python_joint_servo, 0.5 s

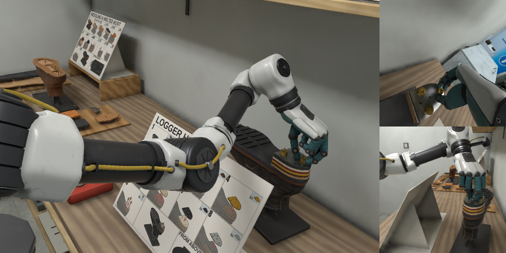R joints 52 34 53 -16 -102 76, 473 -634 238, 0 0 -100, -30 -95 0, 11, tips 15 33 124, 24 60 125, 6 59 124, -10 43 56, -22 42 50. Torso joints 405. Base. Camera -270 -427 658, 89 9 -44, 12 -99 4
arm.servo_j([0.908, 0.601, 0.924, -0.286, -1.789, 1.324])
arm.gripper.move(0.011)
arm.move_thumb(0.015, 0.033, 0.124)
arm.move_index(0.024, 0.060, 0.125)
arm.move_middle(0.006, 0.059, 0.124)
arm.move_ring(-0.010, 0.043, 0.056)
arm.move_little(-0.022, 0.042, 0.050)
torso.move(0.405)
base.move(0.000, 0.000, 0.000)

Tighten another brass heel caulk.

arm.servo_j([0.467, 0.942, 1.441, 0.455, -1.464, 0.709])
arm.gripper.move(0.017)
arm.move_thumb(0.014, 0.031, 0.124)
arm.move_index(0.024, 0.063, 0.125)
arm.move_middle(0.006, 0.062, 0.124)
arm.move_ring(-0.010, 0.044, 0.055)
arm.move_little(-0.021, 0.042, 0.051)
